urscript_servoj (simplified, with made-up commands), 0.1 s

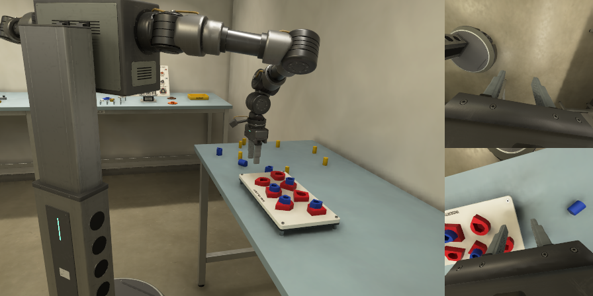R joints 79 75 -112 122 -63 -19 0, 322 -458 946, 0 0 -100, 75 67 0, 49. L joints 89 78 -109 122 -73 -10 75, 344 479 1005, 0 0 -100, 84 54 0, 56. Torso joints 888. Base. Camera -783 -839 1357, 86 40 -31, 43 -90 4
right: servoj([1.3726, 1.3165, -1.9483, 2.1228, -1.0927, -0.3318, 0.0061])
right: rq_move(142)
left: servoj([1.5546, 1.3610, -1.8990, 2.1221, -1.2809, -0.1811, 1.3045])
left: rq_move(126)
set_torso([0.888])
set_base([0.000, 0.000, 0.0000])

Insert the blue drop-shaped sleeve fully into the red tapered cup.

right: servoj([1.3611, 1.1888, -1.9119, 2.0433, -1.1142, -0.3084, 0.3602])
left: servoj([1.5544, 1.3617, -1.8990, 2.1220, -1.2804, -0.1810, 1.3037])
set_base([0.000, 0.000, -0.0004])
